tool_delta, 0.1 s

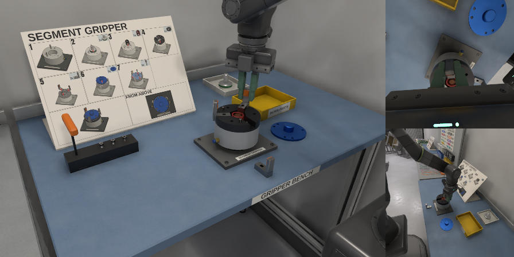R 142 335 737, 0 100 0, 88 0 -47, 17. Base. Camera 459, 1 51 86, 100 -1 0

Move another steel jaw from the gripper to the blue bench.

R501500483500500500483 B500500500
